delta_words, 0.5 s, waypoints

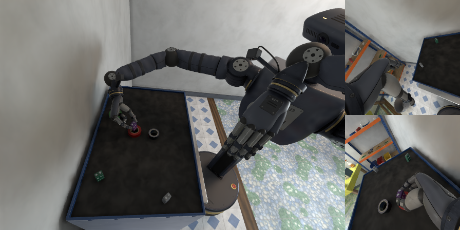R -88 566 435, 79 53 -31, -47 20 -86, 11, tips 15 28 124, 16 64 125, 7 45 62, -10 43 56, -22 42 51. L 229 313 238, 0 100 0, 66 0 75, 96, tips 15 12 123, 21 -106 124, 4 -106 125, -13 -107 122, -28 -104 102. Camera 632, 12 73 67, 99 -17 0

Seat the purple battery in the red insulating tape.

R right 2 down 9 near 2 tipaway 1 tipleft 1 close 11t501510498i501490497m500500501r500499500l500500500 L right 0
